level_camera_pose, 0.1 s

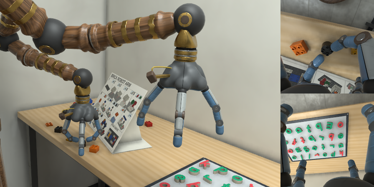R 123 272 727, 0 100 0, 17 0 98, 195, tips 0 -110 179, 109 0 179, 0 109 179, -109 0 179. L -226 519 1120, 0 100 0, -99 0 -17, 30, tips 0 25 163, 146 0 157, 0 -24 163, -146 0 157. Base. Camera 540, 1 25 97, 100 -5 0
R531568432500600500517500598195t500500500i500500500m500500500r500500500 L443630530500600500401500483030t500500500i500500500m500500500r500500500 B500500500

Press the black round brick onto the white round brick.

hold
